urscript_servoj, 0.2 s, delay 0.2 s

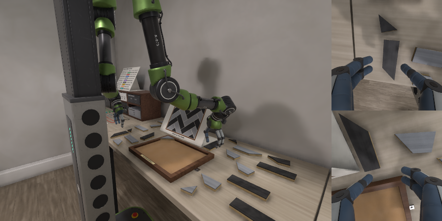R joints 16 4 77 40 -88 78, 469 -262 865, -1 0 -100, -15 -99 0, 60, tips 0 -39 145, 12 39 146, -12 39 146. L joints 65 -27 109 18 -111 27, 178 354 889, 5 11 -99, 2 -99 -11, 59, tips 0 39 145, 12 -38 146, -12 -38 146. Torso joints 811. Base. Camera -252 -744 1235, 61 77 -21, 78 -62 -1
servoj([0.2863, 0.0679, 1.3408, 0.6926, -1.5396, 1.3654]) # right
rq_move(133) # right
set_thumb([0.000, -0.039, 0.145]) # right
set_index([0.012, 0.039, 0.146]) # right
set_middle([-0.012, 0.039, 0.146]) # right
servoj([1.1326, -0.4708, 1.9075, 0.3100, -1.9451, 0.4767]) # left
rq_move(135) # left
set_thumb([0.000, 0.039, 0.145]) # left
set_index([0.012, -0.038, 0.146]) # left
set_middle([-0.012, -0.038, 0.146]) # left
set_torso([0.811])
set_base([0.000, 0.000, 0.0000])

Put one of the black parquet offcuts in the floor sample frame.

servoj([0.3368, 0.1003, 1.3033, 0.7109, -1.3478, 1.5788]) # right
set_thumb([0.000, -0.038, 0.145]) # right
set_middle([-0.012, 0.038, 0.146]) # right
servoj([1.1313, -0.4684, 1.9039, 0.3093, -1.9476, 0.4792]) # left
rq_move(134) # left
set_index([0.012, -0.038, 0.147]) # left
set_middle([-0.012, -0.038, 0.147]) # left
set_base([0.000, 0.000, 0.0002])
